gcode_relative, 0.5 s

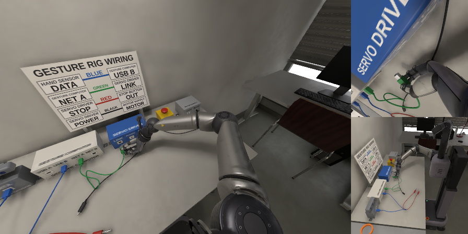R 509 19 50, 12 98 -13, -3 -12 -99, 9, tips 13 30 103, 19 51 105, 5 51 105, -9 36 47. Base. Camera 122 -44 557, 62 -37 -69, -51 -86 0

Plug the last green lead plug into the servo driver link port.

G91 G1 X24.0 Y-0.2 Z-4.2 A-0.4 B0.3 C0.5 S0.0
